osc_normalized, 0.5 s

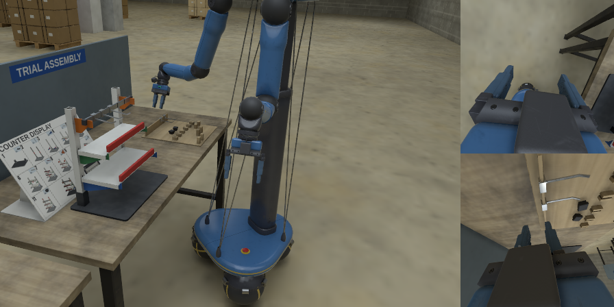R 268 -588 860, 36 30 -89, -71 70 -5, 32. L 378 513 963, 24 25 -94, 77 -64 3, 94. Base. Camera 963 1387 1537, -47 -77 -42, -86 50 4

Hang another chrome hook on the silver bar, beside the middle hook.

[-0.085, -0.006, -0.019, 0.007, -0.009, -0.001, 0.32, 0.000, 0.000, 0.000, 0.000, 0.000, 0.000, -1.00, 0.000, 0.000, 0.000]
